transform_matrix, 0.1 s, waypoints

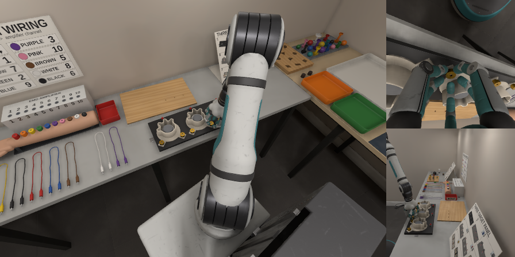R 428 -307 48, 16 18 -97, 65 71 25, 30, tips 0 -23 146, 22 -7 146, 14 19 146, -13 18 147, -22 -7 147. Base. Head -37 54. Camera 1 140 816, 47 -36 -81, -60 -80 0
matrix: -0.738 0.655 0.162 0.428 0.675 0.715 0.185 -0.307 0.005 0.246 -0.969 0.048; gripper: 0.030; thumb: 0.000 -0.023 0.146; index: 0.022 -0.007 0.146; middle: 0.014 0.019 0.146; ring: -0.013 0.018 0.147; little: -0.022 -0.007 0.147
base: 0.000 0.000 0.000
head: -0.643 0.935

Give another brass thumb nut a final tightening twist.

matrix: -0.758 0.633 0.157 0.430 0.652 0.734 0.189 -0.305 0.005 0.246 -0.969 0.037; index: 0.021 -0.007 0.146; middle: 0.013 0.018 0.146; ring: -0.013 0.017 0.147; little: -0.021 -0.007 0.147
head: -0.640 0.933
